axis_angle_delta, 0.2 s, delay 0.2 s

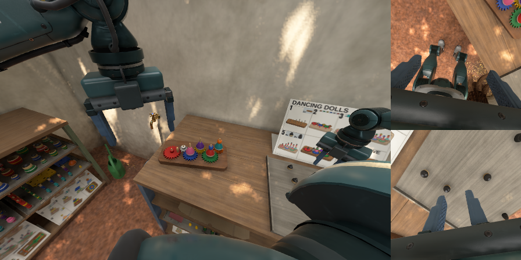R 199 -592 146, 1 0 -100, -98 -21 -1, 32. L 352 -14 376, 0 0 -100, 0 -100 0, 110. Base. Camera 109 -33 552, 72 -30 -62, -39 -92 0

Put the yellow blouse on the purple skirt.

right position: -7.1 -5.5 -0.8; rotation: -0.02 0.03 -1.00 15.6
